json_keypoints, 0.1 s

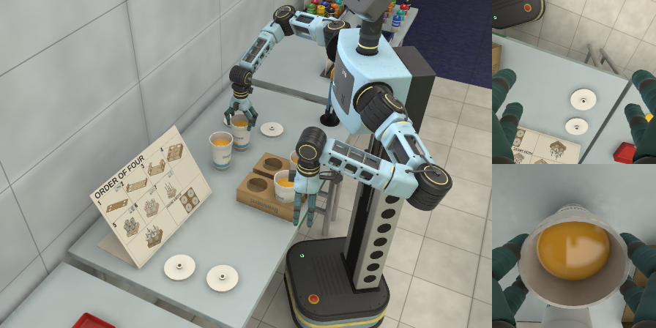R 413 -282 128, 0 0 -100, -82 57 1, 73, tips 19 -43 130, 19 46 131, -19 44 130, -19 -45 131. L 319 399 335, 0 0 -100, 25 97 0, 104, tips 19 60 131, 19 -60 131, -19 -60 131, -19 60 131. Base. Camera 602 1322 1325, -10 -74 -66, -99 13 0
{"right": {"points": [413.9, -282.5, 248.4, 451.6, -308.3, 128.1, 375.0, -255.9, 128.6], "thumb": [18.8, -43.5, 130.4], "index": [18.6, 45.6, 131.3], "middle": [-18.6, 43.8, 129.8], "ring": [-18.6, -45.1, 131.3]}, "left": {"points": [318.7, 399.0, 455.4, 334.6, 458.7, 335.3, 303.3, 338.8, 335.5], "thumb": [18.6, 60.1, 130.9], "index": [18.6, -60.0, 130.8], "middle": [-18.6, -60.4, 131.4], "ring": [-18.6, 60.1, 130.9]}, "base": [0.0, 0.0, 0.000]}

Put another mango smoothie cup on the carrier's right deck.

{"right": {"points": [414.0, -282.0, 255.9, 444.7, -303.1, 135.7, 382.1, -260.2, 136.1], "thumb": [18.7, -35.3, 129.0], "index": [18.6, 35.2, 131.0], "middle": [-18.6, 32.9, 130.8], "ring": [-18.6, -33.6, 130.9]}, "left": {"points": [318.7, 398.8, 455.4, 334.5, 458.4, 335.3, 303.2, 338.9, 335.4], "index": [18.6, -59.7, 130.6], "middle": [-18.6, -60.3, 131.4], "ring": [-18.6, 59.7, 130.9]}, "base": [0.0, 0.1, 0.000]}
